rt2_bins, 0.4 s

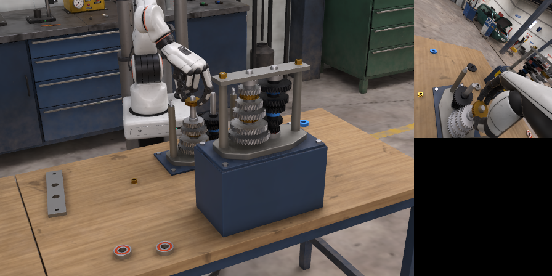R 466 131 1024, 0 0 -100, 55 83 0, 42, tips 22 33 176, 34 96 178, 9 97 178, -14 61 80, -31 59 72. Base. Camera 2159 -73 1676, -90 13 -43, 16 99 -2

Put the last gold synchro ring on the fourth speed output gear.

0 129 127 120 128 128 128 204 128 128 128 128 128 128 128 128 128 128 128 128 128 128 128 128 128 128
